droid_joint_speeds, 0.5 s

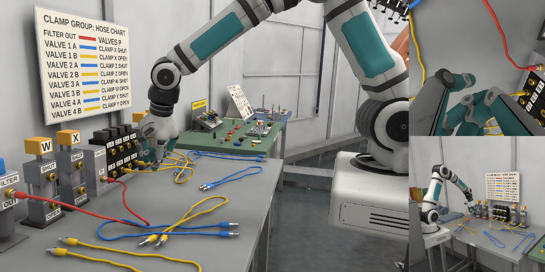R joints -17 22 104 -16 42 75, 619 127 138, 26 -12 -96, 65 -71 26, 23, tips 0 -16 147, -20 7 93, 15 22 147, -9 13 146, 12 4 124. Torso joints 670. Base. Camera 159 806 393, 40 -89 -22, -91 -41 1

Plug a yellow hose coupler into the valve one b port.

[-0.32, -0.02, 0.08, -0.20, -0.22, 0.75, 0.85, 0.000, 0.000, 0.000, 0.000, 0.000, 0.000, 0.000, 0.000, 0.000, 0.000, 0.000, 0.000, 0.000, 0.000, 0.000, 0.000, 0.000, 0.000, 0.000]
